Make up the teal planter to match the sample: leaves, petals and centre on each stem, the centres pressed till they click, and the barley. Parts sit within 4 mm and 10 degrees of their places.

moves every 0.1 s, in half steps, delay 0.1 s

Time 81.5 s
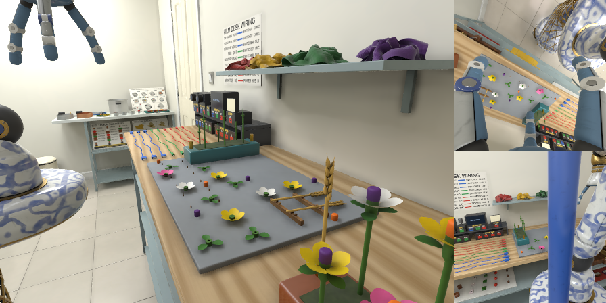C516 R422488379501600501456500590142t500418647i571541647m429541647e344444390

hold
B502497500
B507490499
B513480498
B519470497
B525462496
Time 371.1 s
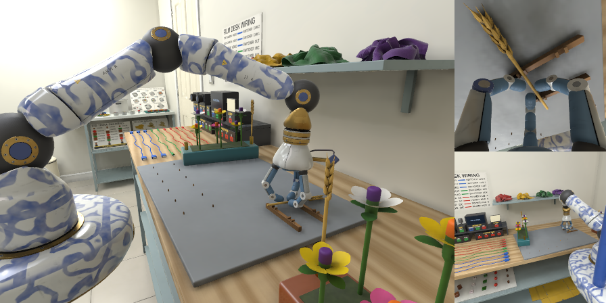C516 R535573395490599495443491418015t500485633i513508633m487508632e465484407

Rt500504500i496497500m504497500
Rt500504500i495498500m504498500
Rt500504500i495498500m504498500
Rt500505500i500500499m504498500
Rt500505500m505498500
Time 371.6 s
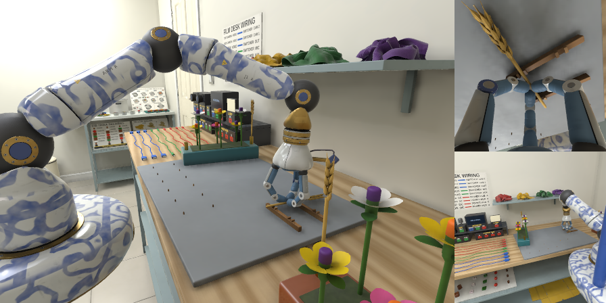C516 R535573395490599495443491418004t500491633i509506634m491505633e465484407

R500496500t500505499m505497499
R500480500t500501498i495497497m503499497
R498460504504500498500t500501497i493496497m503498496
R478454510516498494500
R456456519528494490500t500503498i493496497m504498497
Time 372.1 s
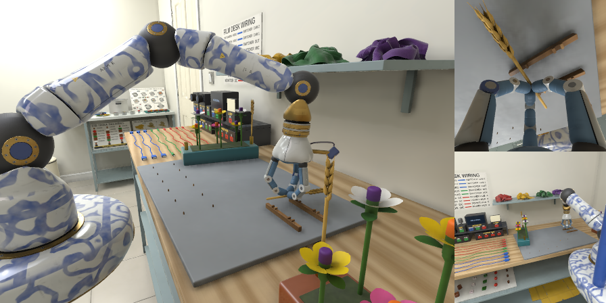C516 R532565396494600504444499417002t500491633i510505633m493503633e461478405

R436454531532490486500
R427456543530486484500
R419460553526482484500
R417466557520480482500
R415470561516478480500
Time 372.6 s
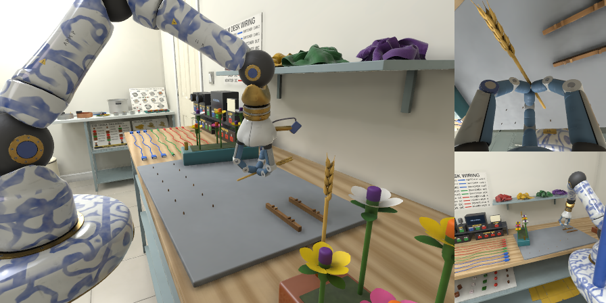C516 R513555409507596526458527413002t500492633i509505633m493503633e438455395

R415474561512476480500
R417478563510476478500
R419482565508476476500
R421482567508478474500
R425482569510478472500
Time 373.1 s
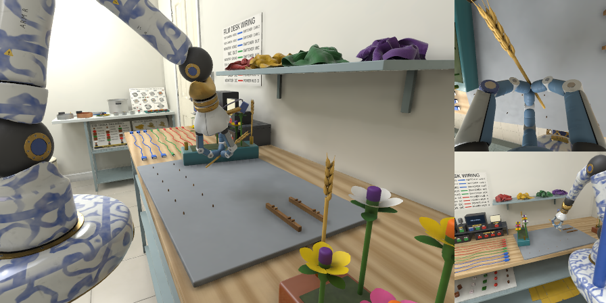C516 R489548429523589540489543410002t500492633i509505633m492503633e418443376

R433480571512480470500
R441478575514484468500
R447476577516488470500
R449470581520490470500
R453466585524492470500
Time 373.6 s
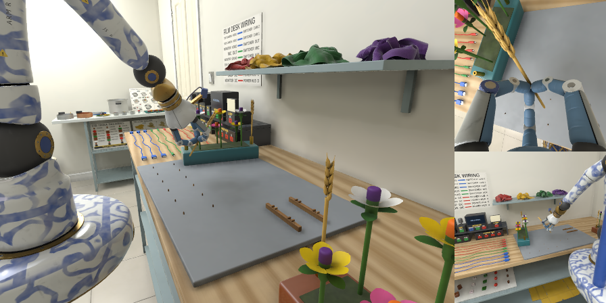C516 R475542448540574554512554417002t500492633i509505633m492503633e414441366

R455462585526496472500
R457460585530498476500
R459462585532500476500
R463466580534502478500
R465472576534506480500
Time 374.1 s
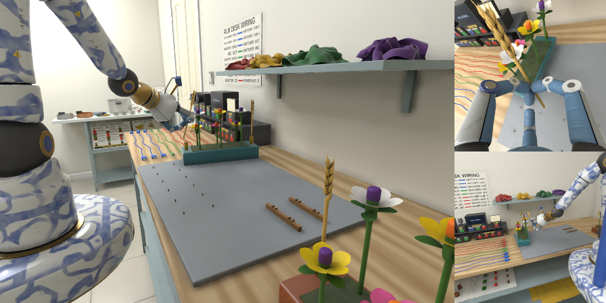C516 R464532472554546570527570433002t500492633i509505633m492503633e410443377

R471480568534508482500
R475488560534510482500
R483500550534514484500
R491512540532516486500
R500524524528518488500e477552590
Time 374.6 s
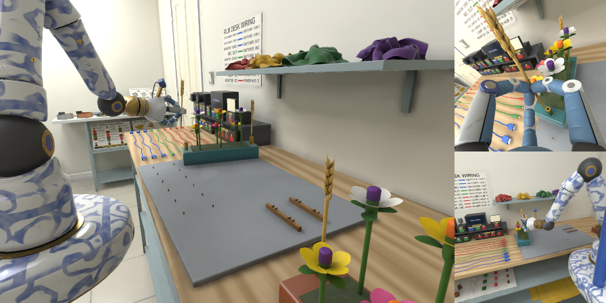C516 R458529487567515573532582454002t500492633i509505633m492503633e401452399

R508532510522518490500e481554582
R514532500516516494500
R512526496512514496500
R508518494506510496500t500503498i495497497
R506512496504506498500
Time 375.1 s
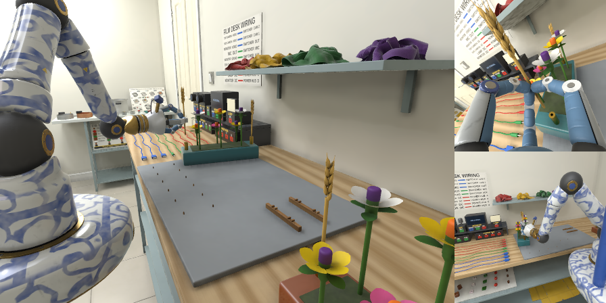C516 R460536488577501564531587461002t500492633i509505633m492503633e398462414

hold
R502502498500502498500
hold
hold
hold
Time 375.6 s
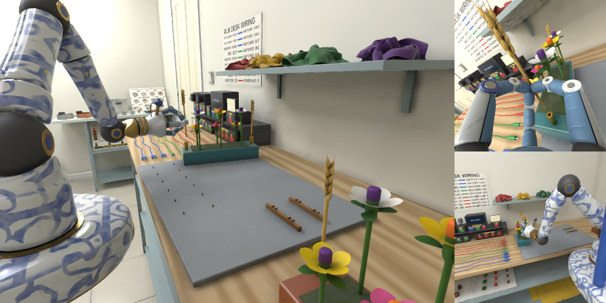C516 R460536487578500563532587461002t500492633i509506633m492502633e397464416

R500502500
R498506498498500500500
R498510496496500498500
R498510496494500498500
R498510496
R496508496496500500500
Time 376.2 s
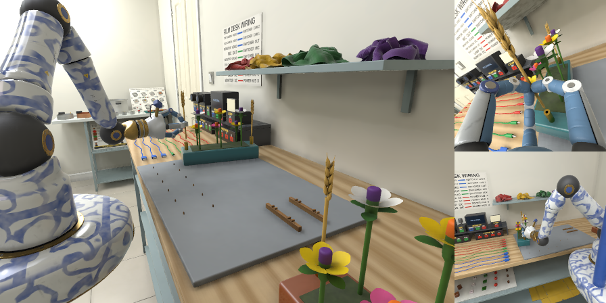C516 R460539487578501563532585459002t500492633i509506633m492502633e397465417

R498508498494500500500
R500508500
R502510504
R502510506
R504508504
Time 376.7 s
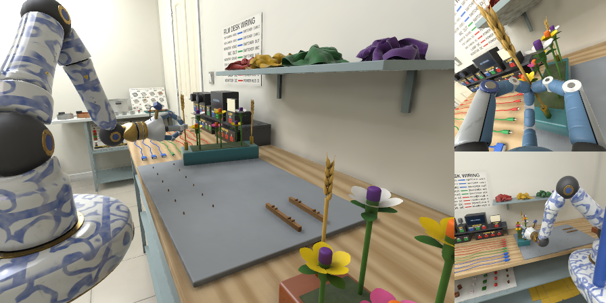C516 R460541487578503563532584456002t500492633i509506633m492502633e397466418

R504506504
R502506504
R500508502
R500510498
R500512498
